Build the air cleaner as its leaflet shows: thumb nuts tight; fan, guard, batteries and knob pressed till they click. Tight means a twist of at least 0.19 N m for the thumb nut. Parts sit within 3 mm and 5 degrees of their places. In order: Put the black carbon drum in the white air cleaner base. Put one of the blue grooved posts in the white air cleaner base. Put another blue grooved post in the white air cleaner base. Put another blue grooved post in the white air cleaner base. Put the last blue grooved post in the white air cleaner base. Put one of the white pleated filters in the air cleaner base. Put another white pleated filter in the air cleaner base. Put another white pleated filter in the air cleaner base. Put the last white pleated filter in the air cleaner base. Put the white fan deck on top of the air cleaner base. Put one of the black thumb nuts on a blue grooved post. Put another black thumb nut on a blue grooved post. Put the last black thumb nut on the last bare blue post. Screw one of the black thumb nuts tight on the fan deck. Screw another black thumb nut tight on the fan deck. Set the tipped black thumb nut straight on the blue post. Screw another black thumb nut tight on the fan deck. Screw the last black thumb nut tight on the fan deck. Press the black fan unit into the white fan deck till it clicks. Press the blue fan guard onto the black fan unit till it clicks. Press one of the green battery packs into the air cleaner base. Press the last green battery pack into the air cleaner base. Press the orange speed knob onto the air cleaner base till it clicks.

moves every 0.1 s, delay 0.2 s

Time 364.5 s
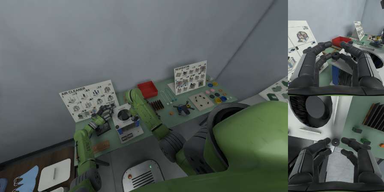C552 R482676334500600500577500564026t518479646i518521646m482521646r482479646e527621271 L428676351555503584584500445019t519517647i518482647m482483647r482517647e434647239 E479552

hold
Lm500508497
hold
L500501499
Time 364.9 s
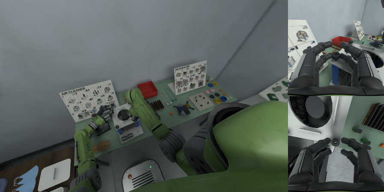C552 R482676334500600500577500564026t518479646i518521646m482521646r482479646e527621271 L428677352555503584584500445019t519517647i518482647m482483647r482518647e434647239 E479552

L500502499
L501503499
L501503499m500508497
hold
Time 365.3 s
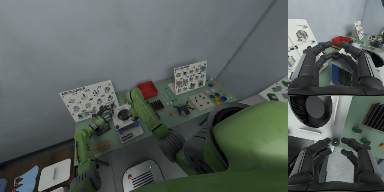C552 R482676334500600500577500564026t518479646i518521646m482521646r482479646e527621271 L428678352555503584584500445019t519517647i518482647m482483646r482518647e433647239 E479552

hold
L500499499
hold
Lt500503500i500498500m500505498r500494498
Lt500508500i500492500m500498498r500501498
Lt500508500m500496499r500503499
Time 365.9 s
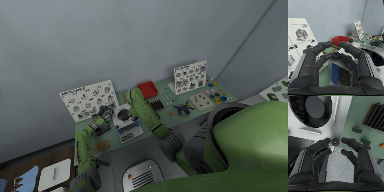C552 R482676334500600500577500564026t518479646i518521646m482521646r482479646e527621271 L428678352555503584584500445019t519517647i518482647m482483646r482518647e433647239 E479552

Lm500495499r500504499
Lm500494501r500504500
Lr500505501
Lm500496501
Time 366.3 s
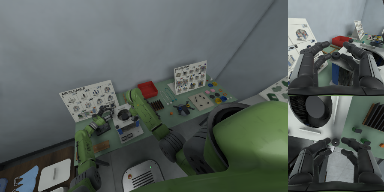C552 R482676334500600500577500564026t518479646i518521646m482521646r482479646e527621271 L428678352555503584584500445035t519526647i518475647m482479645r482521645e433647239 E479552

Lm500498501
hold
hold
L501495499
L501491499
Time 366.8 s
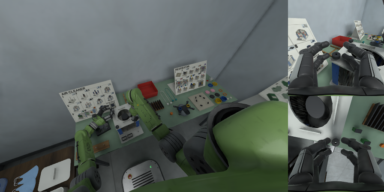C552 R482676334500600500577500564026t518479646i518521646m482521646r482479646e527621271 L428678351555503584584500445035t519526647i518474647m482474647r482525646e433647239 E479552

L501487499
L500485499500499499500
L497482497498494493500
L494482494496488486500
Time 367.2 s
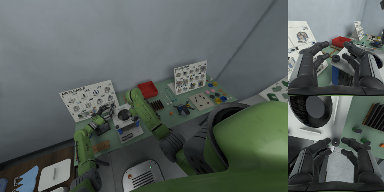C552 R482676334500600500577500564026t518479646i518521646m482521646r482479646e527621271 L428674352554503584584500446035t519526647i518474647m482474647r482525646e434647238 E479552

L492485492494483477500
L491489492493480470500
L491491493493479467500
L491492493494480466500
